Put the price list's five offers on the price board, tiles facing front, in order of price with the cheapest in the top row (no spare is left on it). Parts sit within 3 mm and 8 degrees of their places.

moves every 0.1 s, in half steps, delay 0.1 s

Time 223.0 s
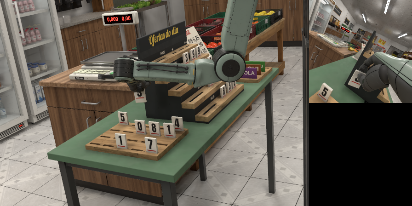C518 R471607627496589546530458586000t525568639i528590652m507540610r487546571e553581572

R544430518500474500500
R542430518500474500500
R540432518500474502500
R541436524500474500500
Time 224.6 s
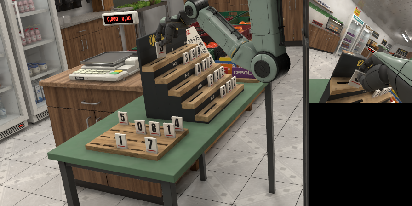C518 R500574660467590528464460584000t525568639i528589652m507540610r487546571e579582565

R524500560502482500500
R526502562502482500500
R531504567500480502500
R533508571500476500500
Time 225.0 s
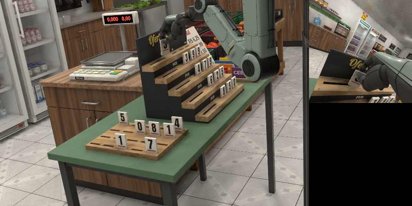C518 R505575674463590523451460578000t525568639i528589652m507540610r487546571e573583573

R532506573500476500500
R527504570500480500500
R524504562500482500500
R524506554500482500500
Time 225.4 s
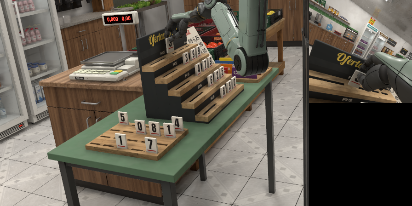C518 R511576689459590516439460568000t525568639i528589652m507540610r487546571e570581589

R521504548500484500500
R516504541500486500500
R509506533500488500500
R506506523500490498500
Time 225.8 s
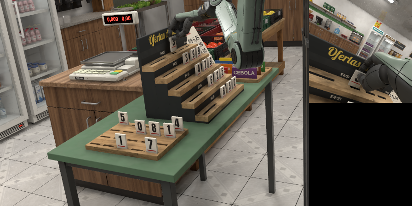C518 R515577698457590511432460561000t525568639i528589652m507540610r487546571e570579600

R503506514500492498500
R501506508500494500500
hold
hold
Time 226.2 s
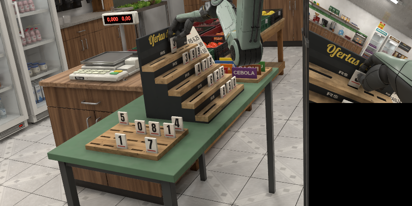C518 R515578700457590509429460557000t525568639i528589652m507540610r487546571e571578604

R498500500500502500500
R498502500500504498500
R498502500500506498500
R498502498500506500500
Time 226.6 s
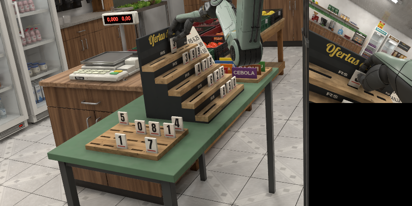C518 R515579700458590510430461559000t525568639i528589652m507540610r487546571e570578603

hold
hold
hold
hold
R498502500
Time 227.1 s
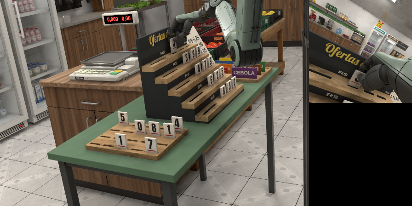C518 R515579700458590511431461560000t525568639i528589652m507540610r487546571e570578602

R498504500500502498500
hold
R500504500
R500506500
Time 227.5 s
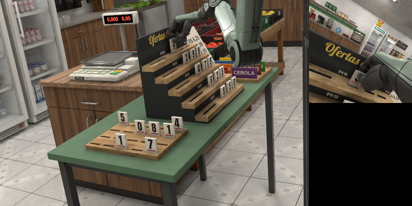C518 R514580700459591511431461561000t525568639i528589652m507540610r487546571e570578602

R500506500
hold
hold
hold
R500502500
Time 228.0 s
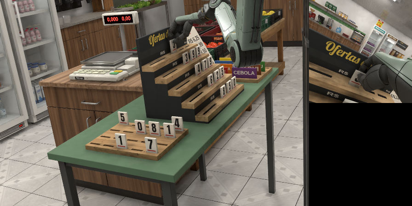C518 R514581700459591511431461561000t525568639i528589652m507540610r487546571e570578601

R502504500
R502506500
R500508498
R500508498
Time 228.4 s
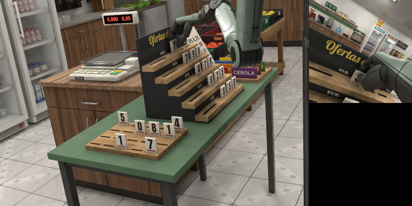C518 R515582700459591511431461561000t525568639i528589652m507540610r487546571e570579601

R500506498
R502504500
hold
hold
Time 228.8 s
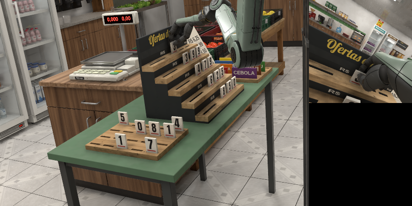C518 R515583700459591511431461561000t525568639i528589652m507540610r487546571e570579600

hold
Rt496490505i500503500
Ri500504500
Rt496490505i500504500
Rt496489505
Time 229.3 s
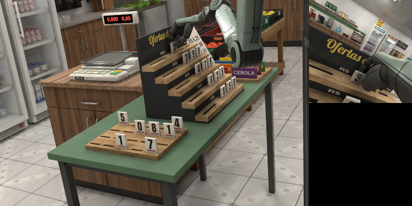C518 R515583700459591511431461561000t524565642i528592652m507540610r487546571e570579600

Rt496490504i499502499
Rt496491503i499502499
Ri499502499
hold
Ri500500499
hold
Ri500499500
Ri500499500
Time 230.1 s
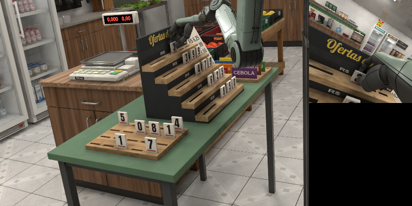C518 R515583700459591511431461561000t524560644i527594650m507540610r487546571e570579600

hold
R500496500
R500492500
R500490500
R500488500
R498488500
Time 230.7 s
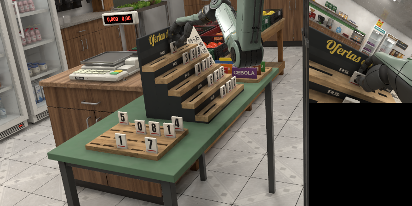C518 R515581700459591511431461561000t524560644i527594650m507540610r487546571e570578601

R500488500
R500488500
R500488500
R500488500
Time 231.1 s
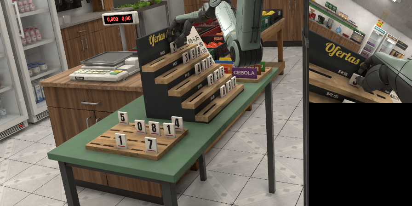C518 R515579700459591511431461561000t524560644i527594650m507540610r487546571e570578602

R502488500
R504490498
R506492495
R504490496
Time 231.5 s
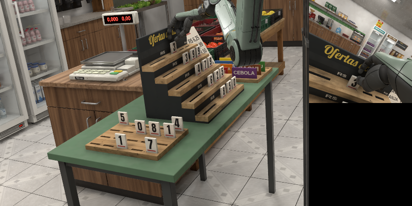C518 R515576700459591511431461561000t524560644i527594650m507540610r487546571e570578603

R504490498
R506492497
R508494495
R507494493
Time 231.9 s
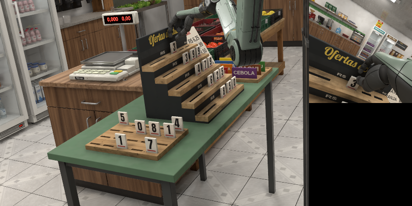C518 R517574699459591511431461561000t524560644i527594650m507540610r487546571e571578603

R507494493
R506494495
R504496498
hold
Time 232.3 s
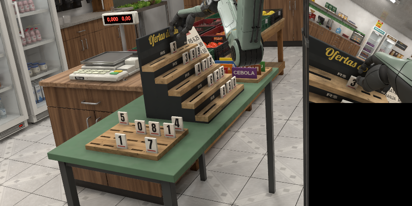C518 R518573698459591511431461561000t524560644i527594650m507540610r487546571e571578603

hold
Rt499505498i500504500
Rt499508495i500505500
Rt499507496i500505500
Ri500505500
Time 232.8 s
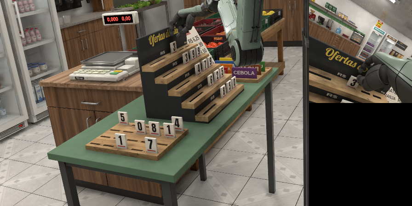C518 R518573698459591511431461561000t525567640i527598650m507541610r487546571e571578603

Rt498502499i500505500
Ri500505500
Rt498501499
hold
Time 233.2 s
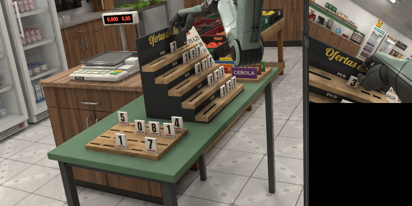C518 R518573698459591511431461561000t525569639i527605650m507541610r487546571e571578603

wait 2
R502500498500502500500
R501498494500506500500
R499498486500510500500
R494500477498512502500
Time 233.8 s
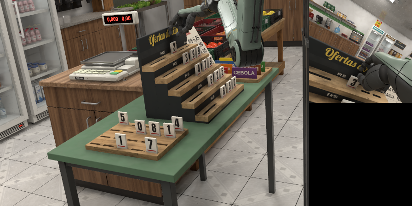C518 R518573697459591513434461564000t525569639i527605650m507541610r487546571e571579600

R486504463498516502500
R481506452498520500500
R472508441498524500500
R465508431500526502500
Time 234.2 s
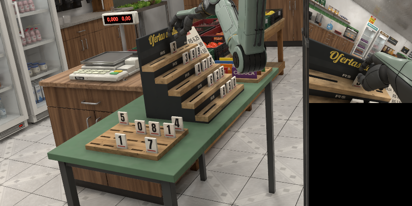C518 R514574687461590517444462574000t525569639i527605650m507541610r487546571e570582586

R460510428500526502500
R461512430498526502500
R463512435498524502500
R466512443500522502500
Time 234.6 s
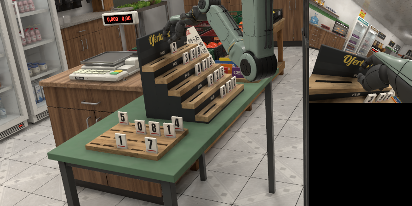C518 R506577672464590524461462584000t525569639i527605650m507541610r487546571e575583569

R466512447500522502500
R467514449498520502500
R467514451498520502500
R467516451498520502500
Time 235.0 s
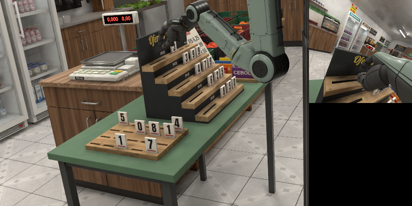C518 R499579660467590529476462589000t525569639i527605650m507541610r487546571e581582563

R465516453500520502500
R463516455500520502500
R461516456498520502500
R459516454498520502500
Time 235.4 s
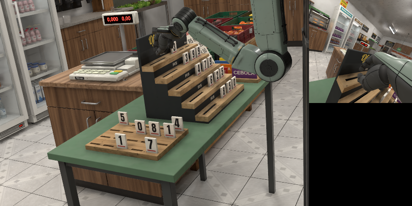C518 R491583650470589535491461592000t525569639i527605650m507541610r487546571e583582566

R455518448498522502500
R452520447498526502500
R444528447498530502500
R434540448496532502500
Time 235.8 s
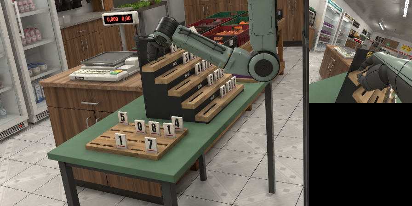C518 R481587639476588541511461591000t525569639i527605650m507541610r487546571e573583571

R431548457496532500500
R432554469496530500500
R435556478496528502500
R440556484498528502500
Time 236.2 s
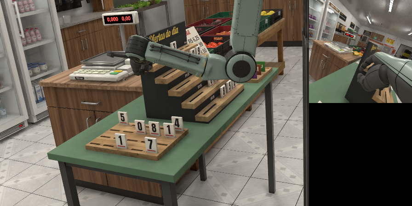C518 R467599631484588545533462587000t525569639i527605650m507541610r487546571e553581573

R444554488498526502500
R449552491496524502500
R451552493496522502500
R455550493498520502500
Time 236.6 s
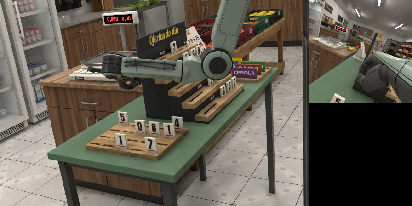C518 R456611629491588547550463579000t525569639i527605650m507541610r487546571e534575573

R461548494498518502500
R465548495498516502500
R472546497498514502500
R478544498498512502500
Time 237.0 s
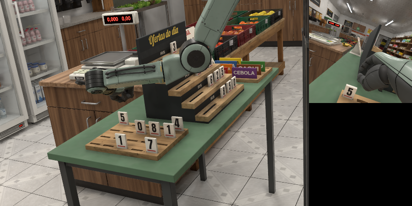C518 R448622628496588548560464571000t525569639i527605650m507541610r487546571e519567573

R484540498498512502500
R488534497498510500500
R492526499498506500500
R496516500
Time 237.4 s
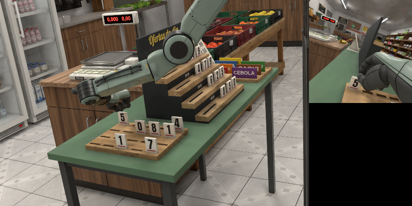C518 R446629628500588548566464566000t525569639i527605650m507541610r487546571e508559574

R500508500
hold
hold
hold
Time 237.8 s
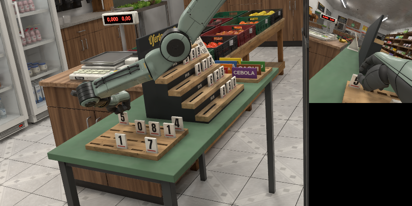C518 R446630628499588547566465567000t525569639i527605650m507541610r487546571e507559574

R500504500
R500508500500502500500
R498510500
R498514500
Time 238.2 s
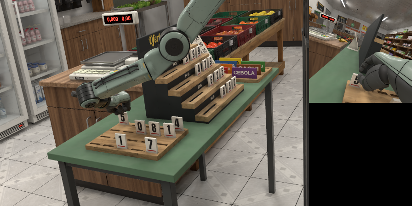C518 R445632628500588547566465566000t525569639i527605650m507541610r487546571e505557574

R500516502
R500514504
R503510506
R503508506
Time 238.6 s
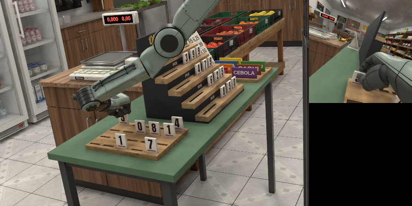C518 R446635628500588547566465566000t525569639i527605650m507541610r487546571e502554575

hold
hold
hold
Rt499506496i500495500
Ri501496500
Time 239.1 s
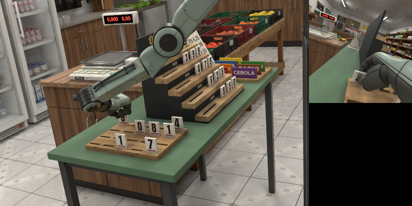C518 R446635629500588547566465566000t526569638i527604650m507541610r487546571e502554575

Ri501496501
Ri501497501
Ri500497500
Ri500495500
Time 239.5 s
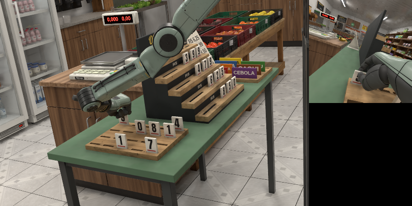C518 R446635629500588547566465566000t526572637i528599651m507542610r487546571e502554575

Ri500496500
hold
Rt498502499i500497500
Ri500496500
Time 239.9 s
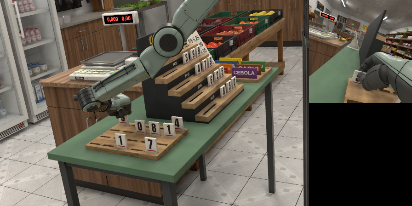C518 R446635629500588547566465566000t526572637i528595651m507542610r487546571e502554575

hold
Rt498504499i499497500
Ri499497500
Rt497505498
Rt497504498
Rt497504498
